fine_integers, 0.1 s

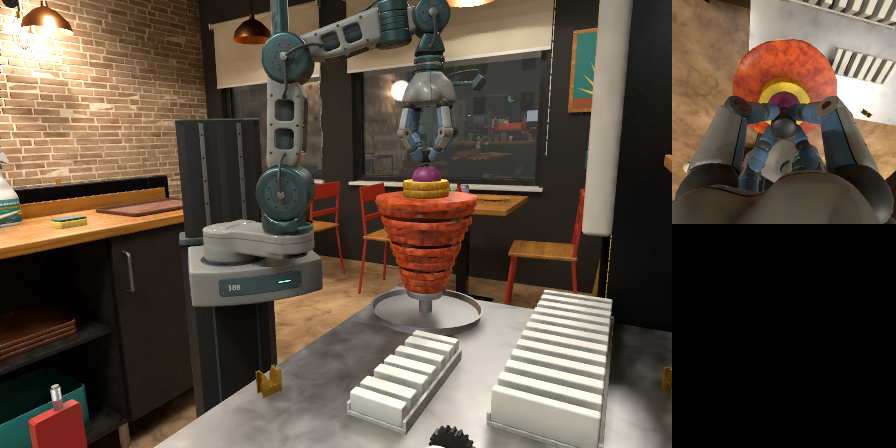R 304 379 348, 0 -1 -100, 8 -100 1, 24, tips 0 -21 156, 21 0 156, 0 22 157, -22 0 157. Base. Camera 1122 -96 382, -93 31 -19, 32 95 -3
30409,37888,34753,31336,1298,-33,2424,0,-2142,15633,2102,0,15608,0,2182,15734,-2238,0,15665,0,0,0

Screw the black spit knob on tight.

30338,37807,34855,31337,1422,-21,911,0,-2143,15537,2104,0,15511,0,2282,15734,-2336,0,15665,-1,1,-1
